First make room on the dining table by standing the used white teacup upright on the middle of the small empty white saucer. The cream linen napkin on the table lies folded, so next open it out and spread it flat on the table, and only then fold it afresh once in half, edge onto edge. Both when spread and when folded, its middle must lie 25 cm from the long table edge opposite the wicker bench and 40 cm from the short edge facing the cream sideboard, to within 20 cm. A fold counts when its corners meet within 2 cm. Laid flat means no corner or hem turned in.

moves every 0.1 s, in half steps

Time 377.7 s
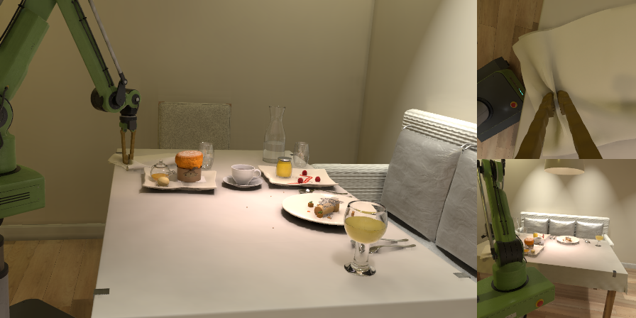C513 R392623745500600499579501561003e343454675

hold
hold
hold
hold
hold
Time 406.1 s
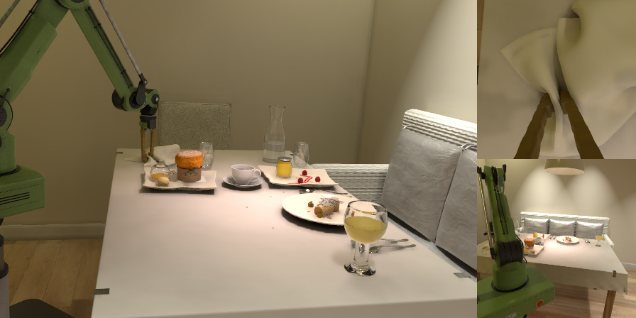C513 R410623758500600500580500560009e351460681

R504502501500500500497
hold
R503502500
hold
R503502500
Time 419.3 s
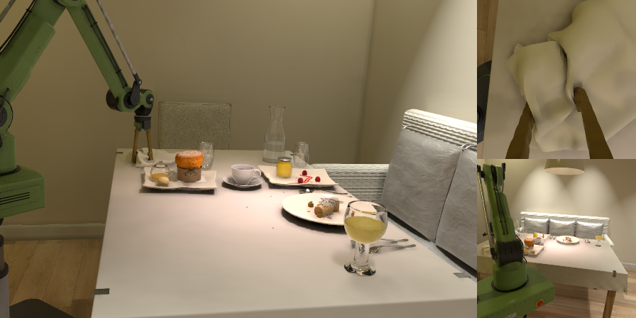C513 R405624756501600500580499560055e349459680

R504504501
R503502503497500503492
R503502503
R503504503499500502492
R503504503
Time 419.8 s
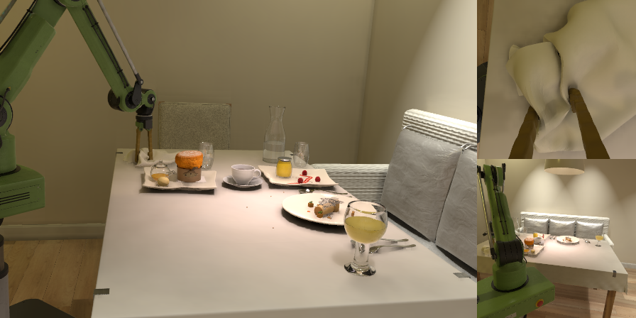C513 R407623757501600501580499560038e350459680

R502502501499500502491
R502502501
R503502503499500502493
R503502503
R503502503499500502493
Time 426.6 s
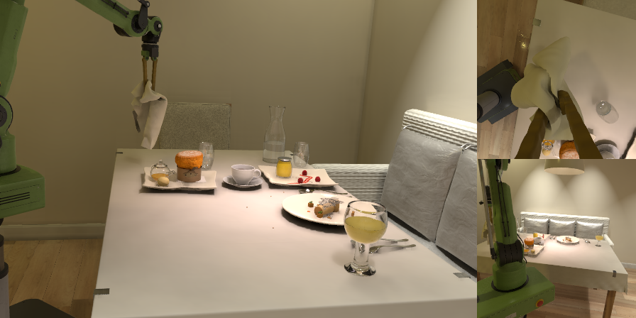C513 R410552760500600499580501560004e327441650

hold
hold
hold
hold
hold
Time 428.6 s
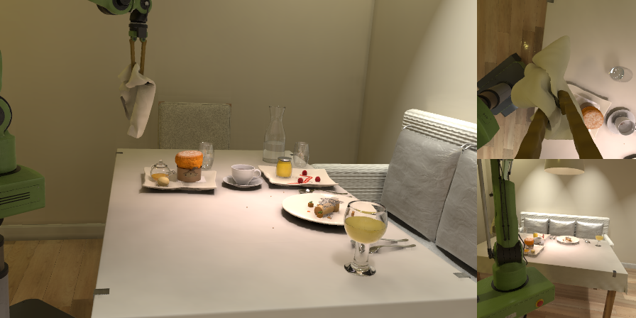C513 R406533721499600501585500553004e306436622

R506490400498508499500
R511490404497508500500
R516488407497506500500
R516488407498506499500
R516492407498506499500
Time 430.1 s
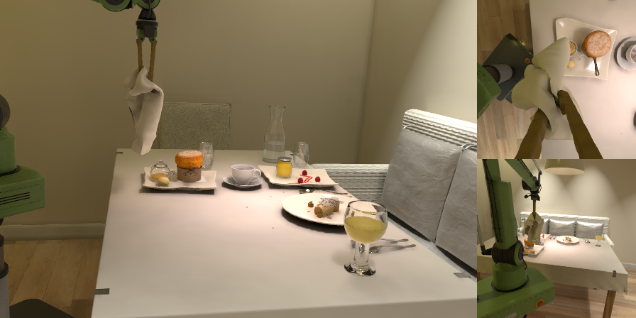C513 R427534653499600501593500536004e291436618

R549508424498506499500
R556508424498506499500
R560508425496506499500
R563508428496506499500
R571508434498506499500
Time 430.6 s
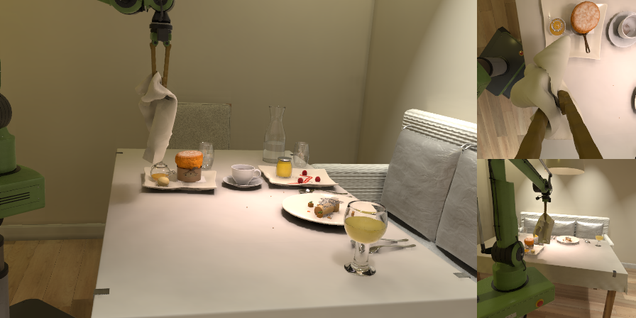C513 R442536634499600501595500531004e303436622

R576508441498506499500
R578512448
R577518452498504499500
R575524452498504499500
R572526453498504499500
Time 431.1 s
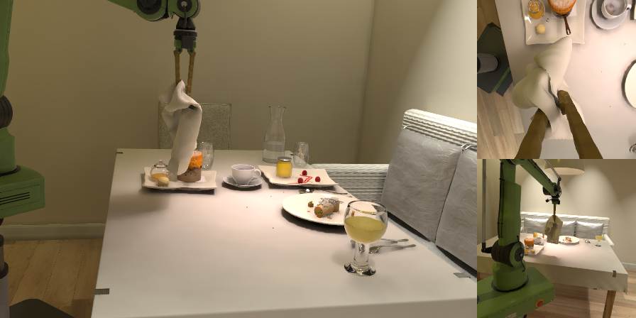C513 R462541621499600500596501527004e323437621

R573526454498504499500
R575526455
R574526462498504499500
R575528468
R577530472500504500500
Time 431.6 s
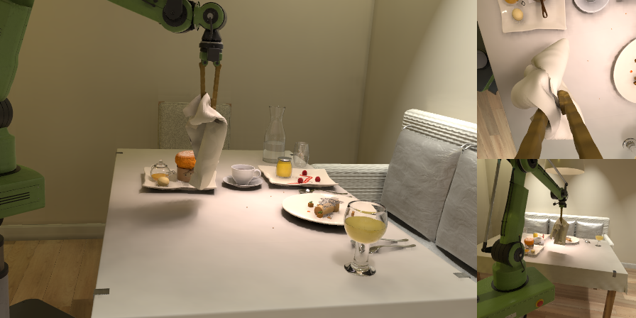C513 R482548611499600500597501524004e345442619

R578534473
R579534476500504497500
R575532481500504497500
R561526485
R546520488
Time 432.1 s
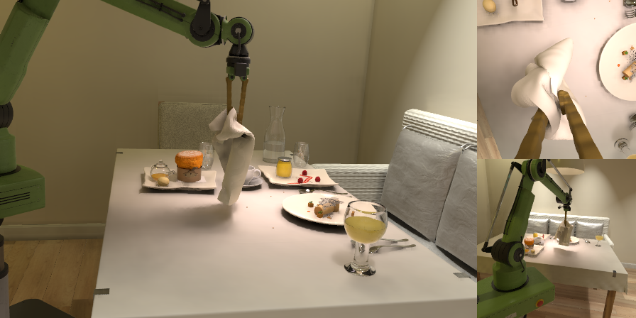C513 R501557607499600500598501521004e364451616

R521508494
hold
hold
hold
R500500497
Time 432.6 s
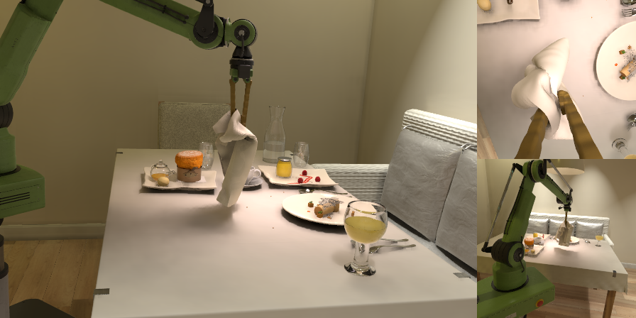C513 R503558606500600500598500521004e367452616

hold
R498500496
R498500496
hold
hold
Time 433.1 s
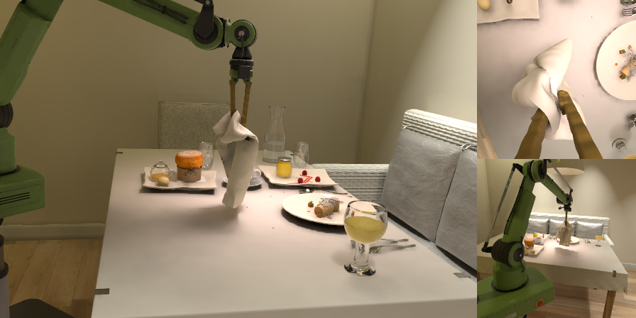C513 R503558606500600500598500521004e367452615

hold
hold
hold
hold
hold
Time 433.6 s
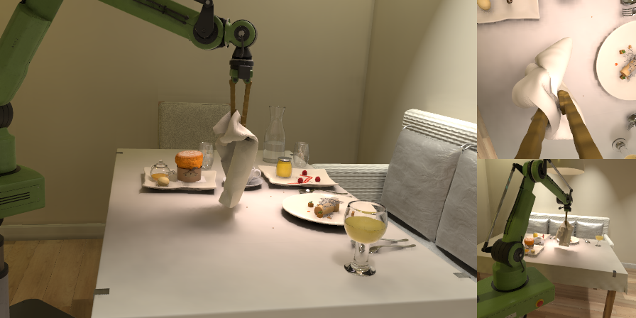C513 R503558606500600500598500521004e367452615

hold
hold
hold
hold
hold
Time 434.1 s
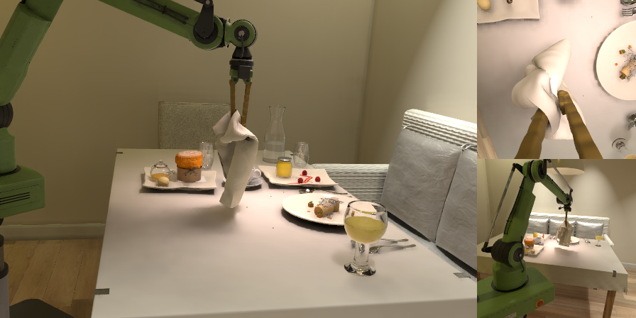C513 R503558606500600500598500521004e367452615

hold
hold
hold
hold
R510508498
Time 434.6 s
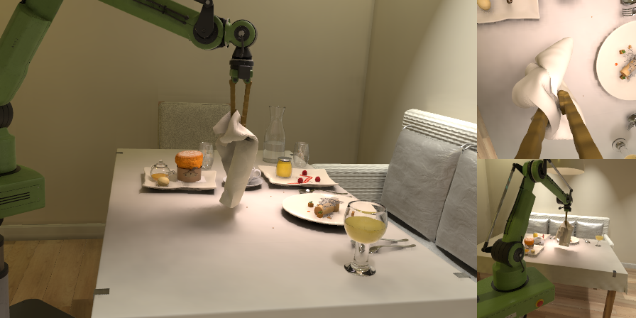C513 R503558606500600500598500521004e367452615

R521520496
R531536494
R527544489
R516550480
R500546469
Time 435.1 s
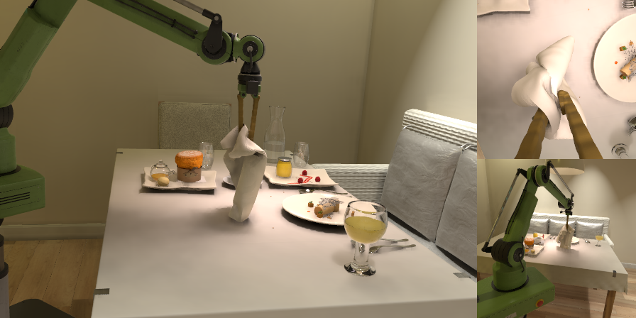C513 R509569603500600500598500521004e375457614

R481534459
R471528453
R465530451
R465532454
R464534458
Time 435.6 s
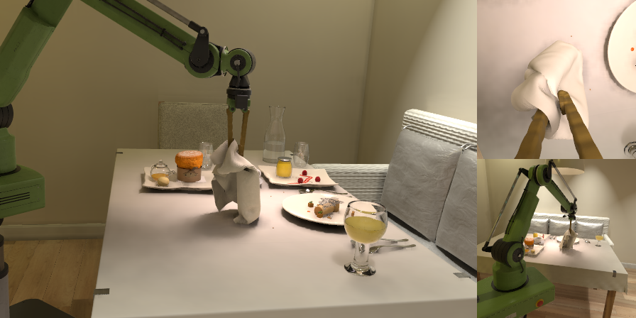C513 R501578592500600500598500521004e374457610

R461532463
R457532468
R455534469
R455536474
R455538476
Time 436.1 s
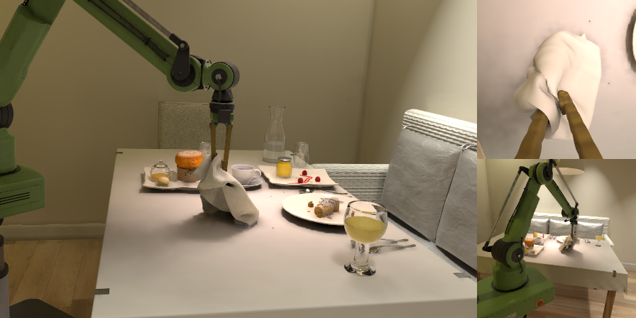C513 R490588584500600500598500521004e371455607

R455538476
R456538478
R455538482
R454538484
R454540484
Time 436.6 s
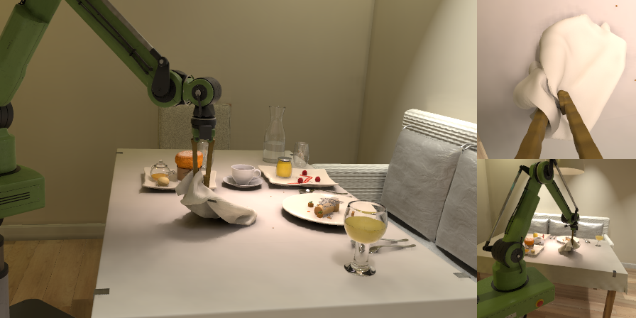C513 R478598580500600500598500521004e369454605

R457542483
R456546485
R454546486
R456548485
R457550486
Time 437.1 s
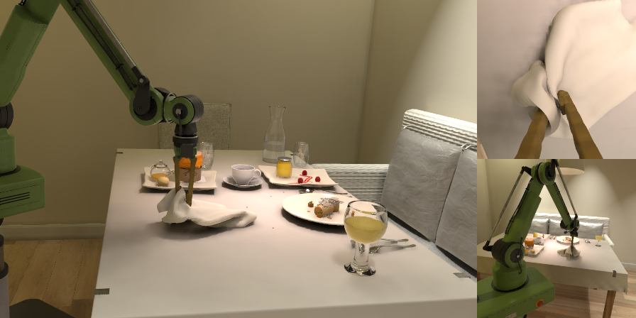C513 R467611576500600500598500521004e369455602

R460550489
R463546488
R470536489
R477526494
R487512497
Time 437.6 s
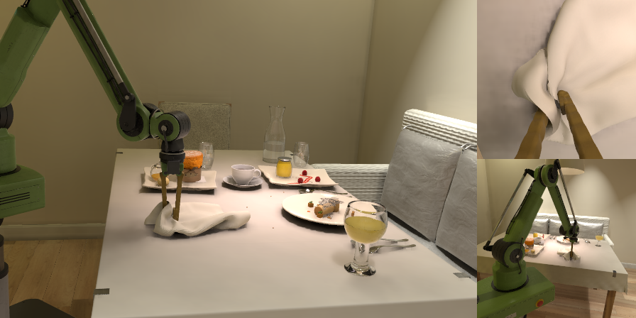C513 R459621574500600500598500521004e373457599

hold
R498500499
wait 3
R500500497
R501504498
R501506498
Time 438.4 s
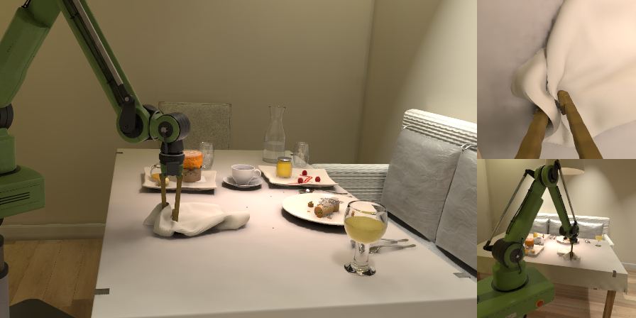C513 R460622574500600500598500521004e373458599

R501508498
R500508497
R500508497
R498506499
R498498499
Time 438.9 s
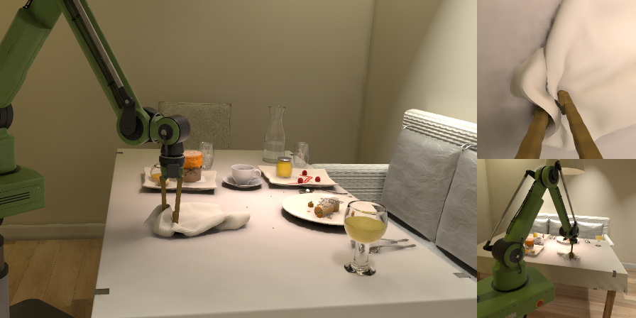C513 R460623574500600500598500521004e375459599

hold
hold
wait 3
R497500497500500500507
R493500497
R488500496500502500517
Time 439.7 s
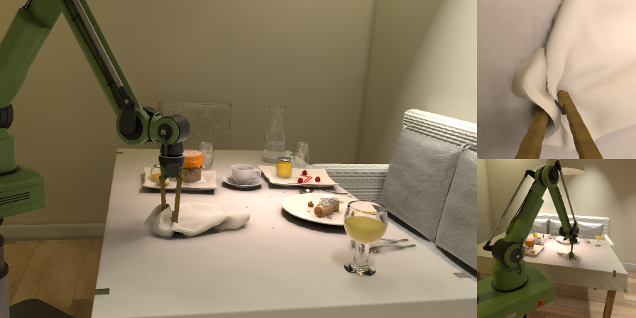C513 R459623574500600500598500521007e374459599

R487500494
R488500496500500500516
R488500496
R487500497500500500513
R487500497
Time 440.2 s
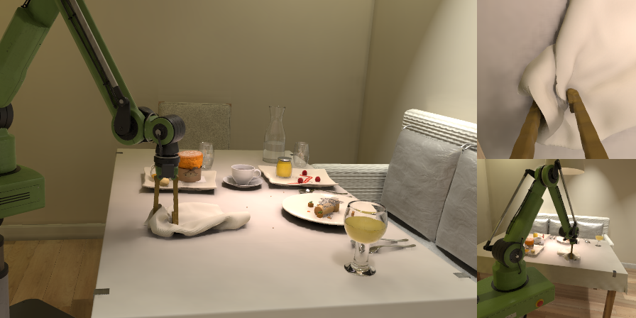C513 R456623573500600500598500521038e373458598

R487500497500500500512
R487500494
R487500494500500500512
R488500496
R488500496502500501513
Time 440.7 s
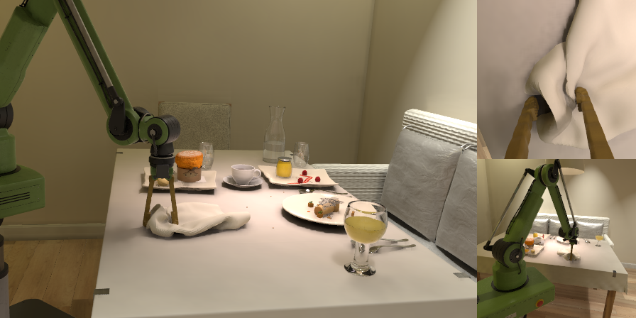C513 R453623573500600500598500521061e371457598

R487500494
R485500496500500500513
R487500497
R487500497500500500513
R488502496
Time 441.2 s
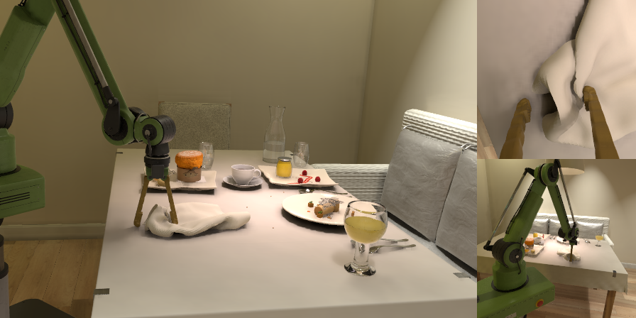C513 R450624572500600500598500521089e370456598

R490502497
hold
hold
R498498499
hold
R498490499
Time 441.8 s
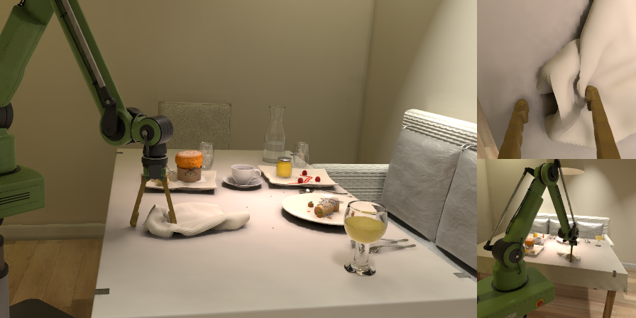C513 R448624572500600500598500521092e370456597

R498474499
R498454499
R498436499
R501426498500500500503
R501424498500500500503
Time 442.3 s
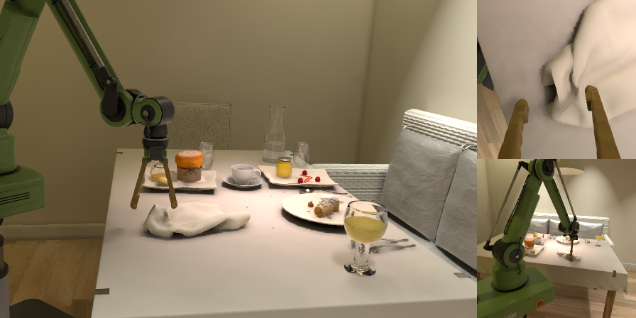C513 R449609572499600500598501521092e360450601

R505424497500500500493
R509424495
R517424495500500500487
R525428495
R531430494500500497496
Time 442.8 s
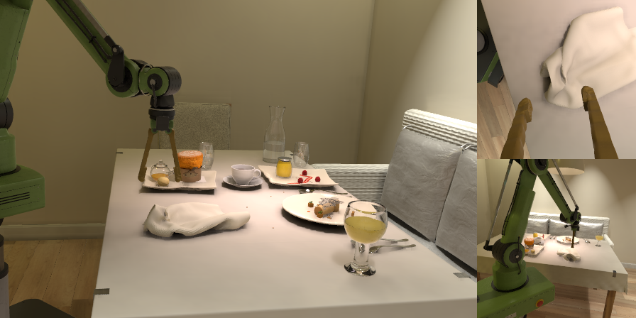C513 R453590571499600500598501521078e349444606

R532434492
R536436493500500500496
R543440494
R552442493500500500496
R555440493
